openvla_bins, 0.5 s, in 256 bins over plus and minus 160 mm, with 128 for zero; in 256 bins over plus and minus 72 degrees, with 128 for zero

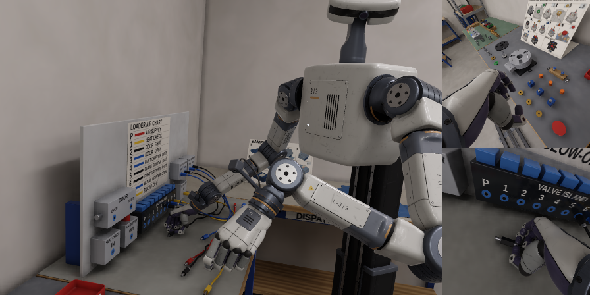R -189 348 1391, -23 96 -16, -88 -14 45, 0, tips 18 38 105, 20 54 106, 6 43 70, -10 40 62, -21 39 56. L -9 236 701, -37 87 33, 52 -10 85, 18, tips 17 -24 106, 17 -70 107, 6 -44 74, -10 -40 66, -22 -39 60. Base. Camera 574, 7 -98 -16

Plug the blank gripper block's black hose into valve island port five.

128 126 128 128 128 128 0 128 125 129 128 130 130 128 128 125 128 128 126 128 128 126 128 128 128 128 128 128 49 128 128 128 128 128 128 128 128 128 128 128 128 128 128 128 128 128 128
